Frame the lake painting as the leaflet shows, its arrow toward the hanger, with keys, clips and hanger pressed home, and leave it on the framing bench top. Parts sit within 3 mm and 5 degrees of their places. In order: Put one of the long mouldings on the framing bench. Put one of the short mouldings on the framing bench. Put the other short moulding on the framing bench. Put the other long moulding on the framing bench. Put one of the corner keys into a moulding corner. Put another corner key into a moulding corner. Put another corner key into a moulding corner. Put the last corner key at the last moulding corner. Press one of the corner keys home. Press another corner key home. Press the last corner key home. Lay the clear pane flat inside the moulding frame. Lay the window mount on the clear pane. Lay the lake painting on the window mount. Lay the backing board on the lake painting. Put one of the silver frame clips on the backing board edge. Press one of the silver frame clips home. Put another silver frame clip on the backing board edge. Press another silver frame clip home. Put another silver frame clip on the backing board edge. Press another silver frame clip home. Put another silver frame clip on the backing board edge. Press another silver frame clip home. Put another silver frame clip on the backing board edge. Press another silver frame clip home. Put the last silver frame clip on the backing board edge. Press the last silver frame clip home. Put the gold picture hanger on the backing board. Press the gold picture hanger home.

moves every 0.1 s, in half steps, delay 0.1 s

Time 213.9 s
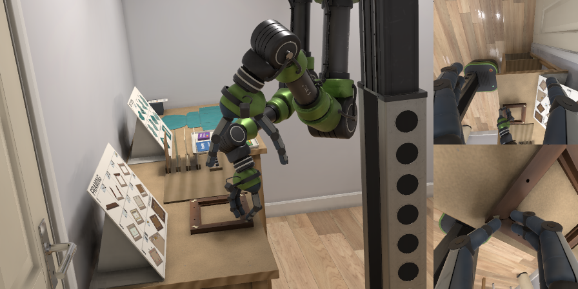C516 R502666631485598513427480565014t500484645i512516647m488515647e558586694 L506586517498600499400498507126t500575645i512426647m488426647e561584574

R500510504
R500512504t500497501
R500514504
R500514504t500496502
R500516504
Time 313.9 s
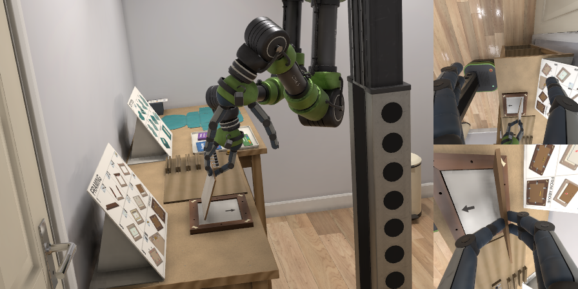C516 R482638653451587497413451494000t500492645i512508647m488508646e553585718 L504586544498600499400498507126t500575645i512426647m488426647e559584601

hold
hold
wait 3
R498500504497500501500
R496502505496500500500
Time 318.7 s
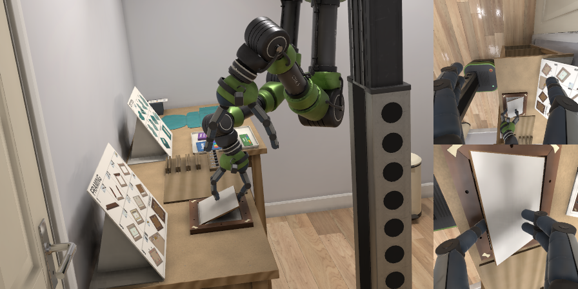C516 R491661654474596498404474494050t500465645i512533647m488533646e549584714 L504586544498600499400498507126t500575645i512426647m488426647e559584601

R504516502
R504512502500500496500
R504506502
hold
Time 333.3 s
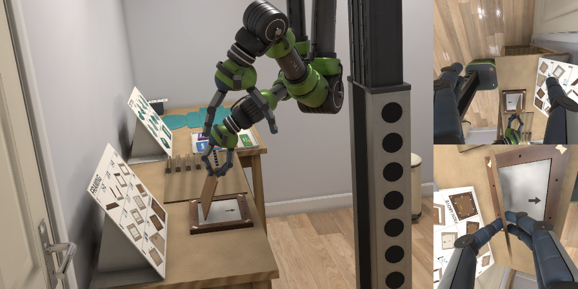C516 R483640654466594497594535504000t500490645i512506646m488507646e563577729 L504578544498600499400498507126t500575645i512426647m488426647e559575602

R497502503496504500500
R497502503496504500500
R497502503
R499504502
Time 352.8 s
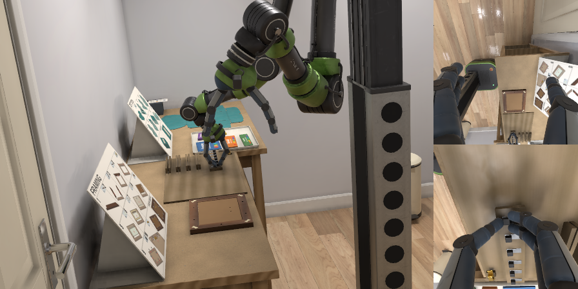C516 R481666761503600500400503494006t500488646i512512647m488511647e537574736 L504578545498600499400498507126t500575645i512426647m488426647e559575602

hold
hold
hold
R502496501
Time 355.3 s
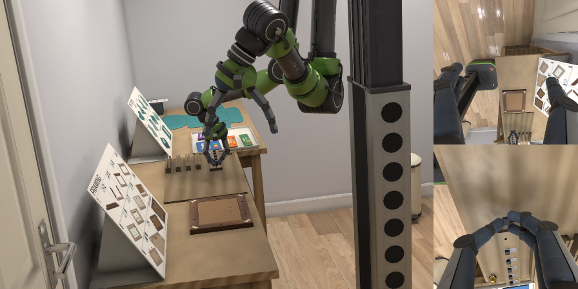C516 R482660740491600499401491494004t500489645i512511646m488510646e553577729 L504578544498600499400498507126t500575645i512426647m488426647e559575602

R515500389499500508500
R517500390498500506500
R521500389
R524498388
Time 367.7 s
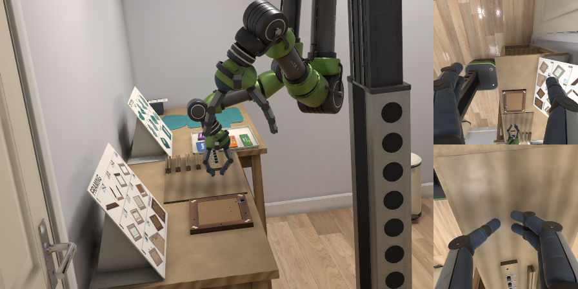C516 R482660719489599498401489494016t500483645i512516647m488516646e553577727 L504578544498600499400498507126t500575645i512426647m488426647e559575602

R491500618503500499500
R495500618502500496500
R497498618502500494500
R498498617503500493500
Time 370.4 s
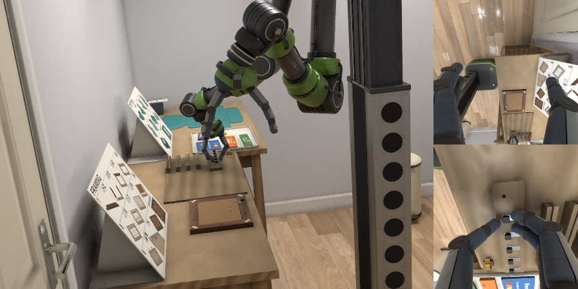C516 R481665770503600500400503493016t500483645i512516647m488516646e534572739 L504578545498600499400498507126t500575645i512426647m488426647e559575602

R502504501
hold
R502502501
R500502500
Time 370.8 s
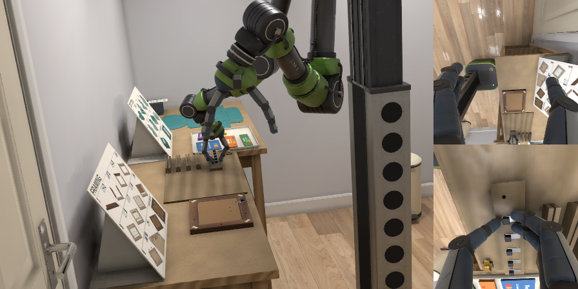C516 R481666770503600500400503493016t500483645i512516647m488516646e534572740 L504578545498600499400498507126t500575645i512426647m488426647e559575602

R500502500
R502502501
R502502501
R502504501
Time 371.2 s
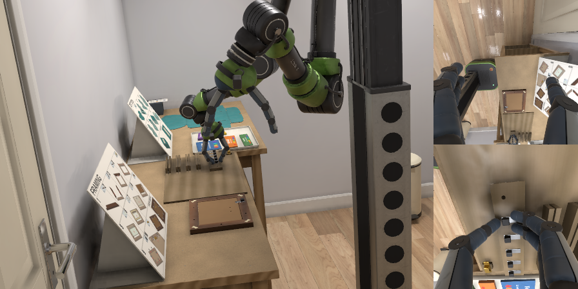C516 R480666770502600500400502494015t500483645i512516646m488516646e534572740 L504578545498600499400498507126t500575645i512426647m488426647e559575602

R502498501
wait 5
R503500499t500504500i500495500m500496500
R504498500
Rt500504500i500495500m500496500
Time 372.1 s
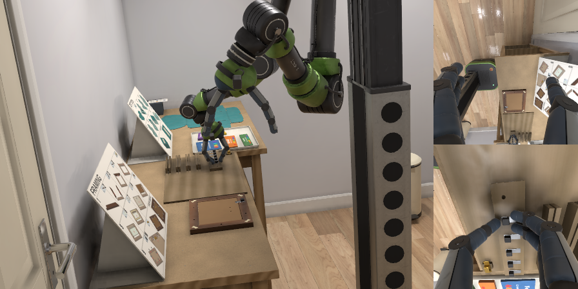C516 R480666770503600500400503494014t500484645i512515647m488515646e534572740 L504578545498600499400498507126t500575645i512426647m488426647e559575602

R504498500t500504500i500495500m500496500
Rt500499500i500495500m500495500
Rt500501500i500499500m500499500
Rt500504498i500498498m500498498
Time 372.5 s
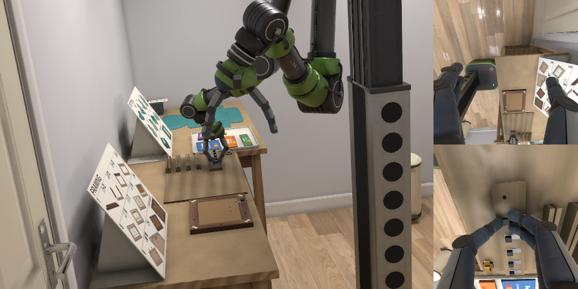C516 R481666770502600500400502494007t500486646i512510647m488511647e534572739 L504578545498600499400498507126t500575645i512426647m488426647e559575602

Rt500507497i500497498m500497498
hold
Ri500496499
Rt500504499m500496499
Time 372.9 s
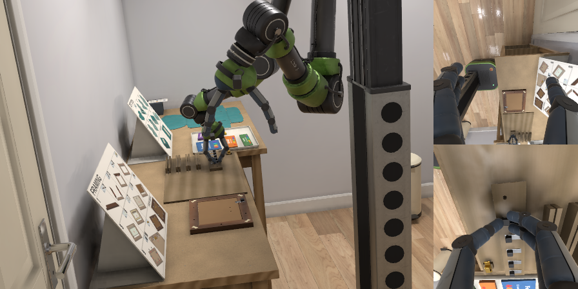C516 R481666770503600500400503494005t500488645i512510646m488511646e534572739 L504578545498600499400498507126t500575645i512426647m488426647e559575602

hold
hold
R502498501
R502496501
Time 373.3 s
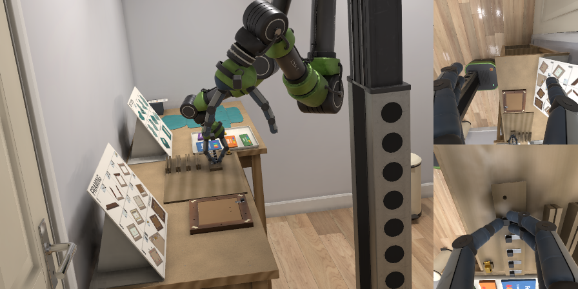C516 R481666770503600500400503494005t500488645i512509647m488511646e534572739 L504578545498600499400498507126t500575645i512426647m488426647e559575602

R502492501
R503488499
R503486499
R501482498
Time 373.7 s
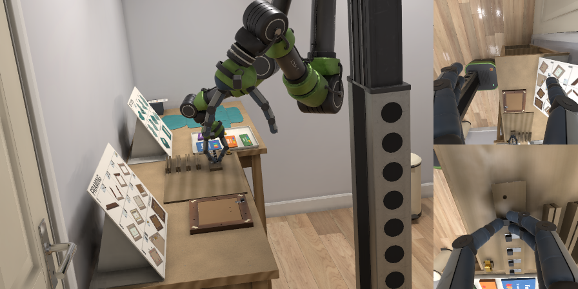C516 R481665770503600500400503494005t500488645i512509647m488511646e535572739 L504578545498600499400498507126t500575645i512426647m488426647e559575602

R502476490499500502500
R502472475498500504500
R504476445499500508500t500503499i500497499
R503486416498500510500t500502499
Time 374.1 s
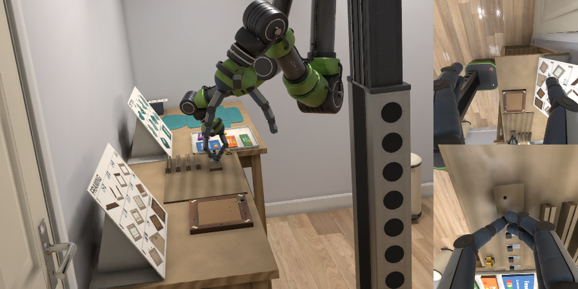C516 R481662769502600500400502494000t500491644i512507646m488508645e537573738 L504578545498600499400498507126t500575645i512426647m488426647e559575602

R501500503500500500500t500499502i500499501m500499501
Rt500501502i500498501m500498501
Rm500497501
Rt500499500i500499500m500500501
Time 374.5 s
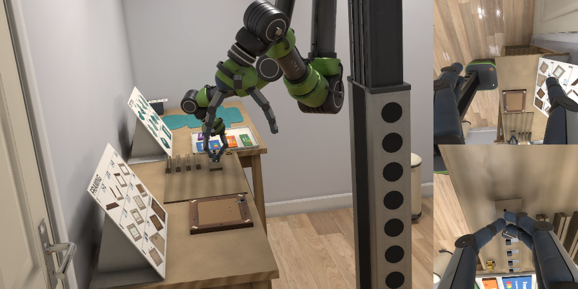C516 R481660765500600500400500494000t500492645i512505646m488507646e540574736 L505578544498600499400498507126t500575645i512426647m488426647e559575602

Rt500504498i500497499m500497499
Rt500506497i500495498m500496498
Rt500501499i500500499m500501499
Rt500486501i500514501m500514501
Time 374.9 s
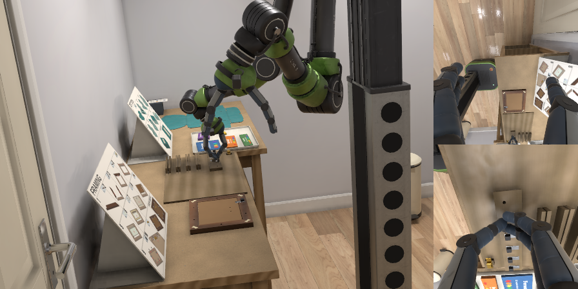C516 R481661767501600499400501494000t500495644i512503646m488504646e539574737 L504577545498600498400498507126t500575645i512426647m488426647e559575602

R502498501t500476502i500525501m500521501
Rt500476501i500520501m500525501
Rt500483500i500519500m500518500
hold
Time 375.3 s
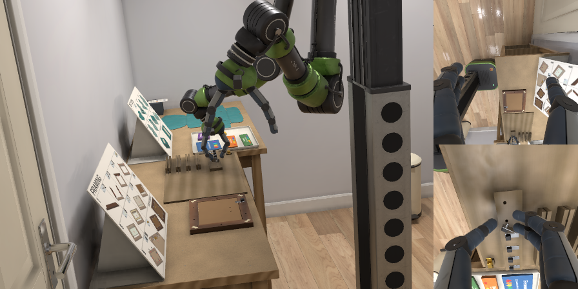C516 R481661767501600500400501494031t500474646i512522647m488523647e539574737 L504578544498600499400498507126t500575645i512426647m488426647e559575602

hold
Rt500499500
hold
hold
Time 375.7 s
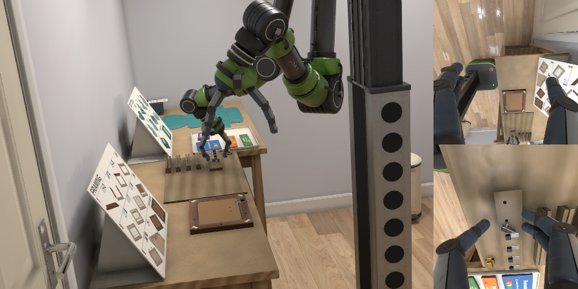C516 R481661767501600500400501494050t500466646i512533647m488533647e539574737 L504578545498600499400498507126t500575645i512426647m488426647e559575602

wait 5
R502500501500492500500t500506500i500494500m500494500
R503500503500484500500t500512500i500488500m500488500
R503500508500472500500t500512500i500488500m500488500
R502500510500464500500t500512500i500487500m500488500
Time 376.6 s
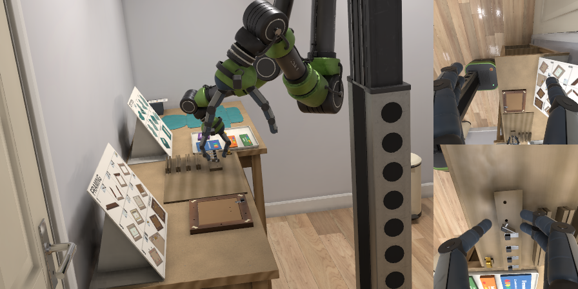C516 R481661767501600500400501490040t500471646i512528647m488528647e539574737 L504578545498600499400498507126t500575645i512426647m488426647e559575602

R503500512500460500500t500502500i500498500m500498500
R504500511500458500500t500505499i500496499m500496499
R504500511501458498500t500503500i500497500m500497500
R502498510503456499500t500504499i500496499m500496499
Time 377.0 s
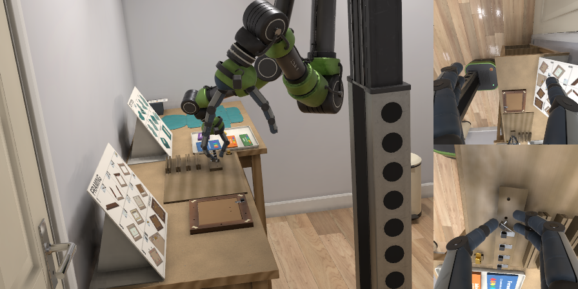C516 R481661768501600500405501470022t500480645i512520647m488519647e540574736 L504578545498600499400498507126t500575645i512426647m488426647e559575602

R502498512502456501500t500502500i500497500m500498500
R502500512502456501500
R503500512500456500500t500504499i500497499m500497499
R502500510500456500500t500500501i500499500m500500501
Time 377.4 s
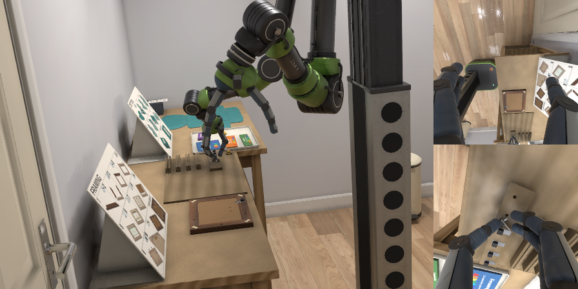C516 R481661770501600500415501447015t500484645i512516646m488516646e543575735 L504578545498600499400498507126t500575645i512426647m488426647e559575602

R502500510500458500500t500503499i500497499m500498499
R502500510502458501500t500500501i500499501m500499501
R503500512502458501500t500502500i500499500m500498500
R503500512502458501500t500499501i500500501
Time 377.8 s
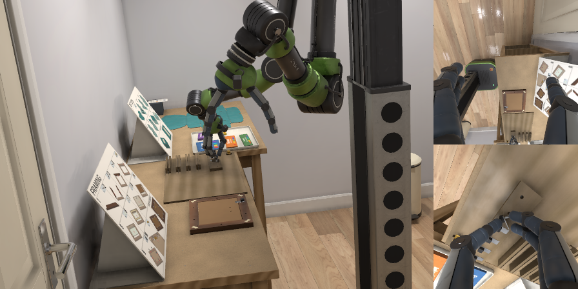C516 R481661772501600501431502428011t500486645i512513646m488514646e546576733 L504578545498600499400498507126t500575645i512426647m488426647e559575602

R503502512500462500500
R503504508500468500500t500499500
R502506505500478500500
R501506503
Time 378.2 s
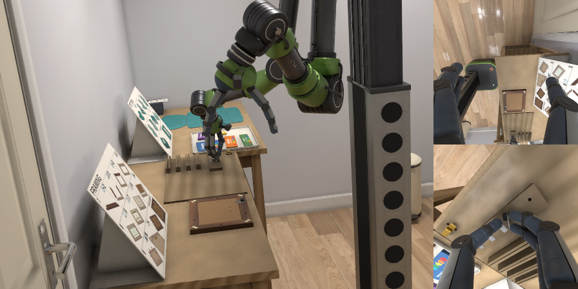C516 R482662773501600501450502414011t500485646i512514647m488513646e550576732 L504578545498600499400498507126t500575645i512426647m488426647e559575602

hold
hold
hold
hold
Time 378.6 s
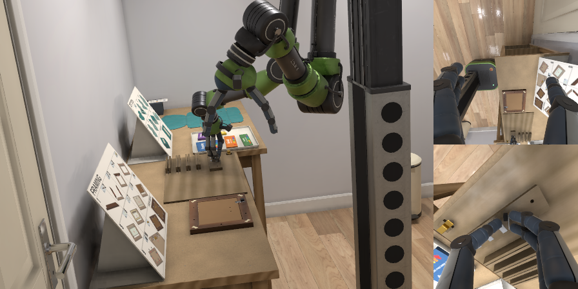C516 R482662773501600502453502412011t500485645i512514647m488513646e550576732 L504578545498600499400498507126t500575645i512426647m488426647e559575602

hold
R502502501
R503506499500502500500
R503508499500504500500
R501510498
R500510500502504501500
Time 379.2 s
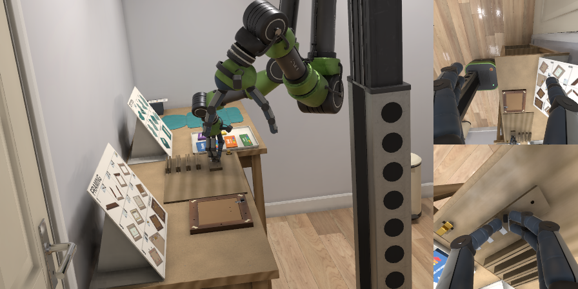C516 R482664773501600502451502413011t500485645i512514647m488513646e549576732 L504578545498600499400498507126t500575645i512426647m488426647e559575602

R500510500
R502510501
hold
R502504501
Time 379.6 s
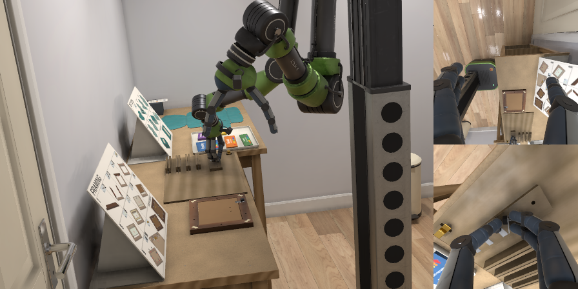C516 R482665773501600502450503413011t500485645i512514647m488513646e549576732 L504578545498600499400498507126t500575645i512426647m488426647e559575602

R502504501
hold
R502504501
hold
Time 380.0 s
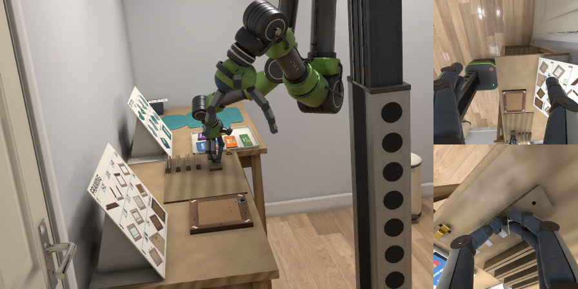C516 R482666773501600502450503413011t500485645i512514647m488513646e548576733 L504578545498600499400498507126t500575645i512426647m488426647e559575602

R502504501
hold
R502500501
hold
hold
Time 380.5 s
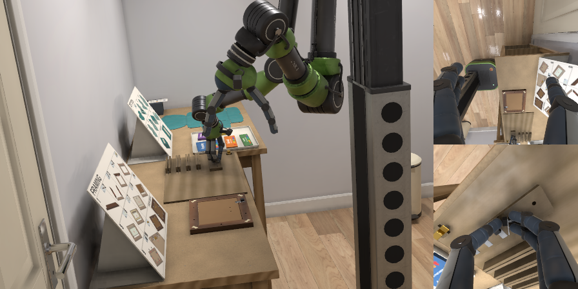C516 R482666773501600502450503413011t500485645i512513647m488513646e548576733 L504578544498600499400498507126t500575645i512426647m488426647e559575602

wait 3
Ri500501499
hold
R502498501
hold
Ri500500501
hold
hold
Rt500505500i500495500m500495500
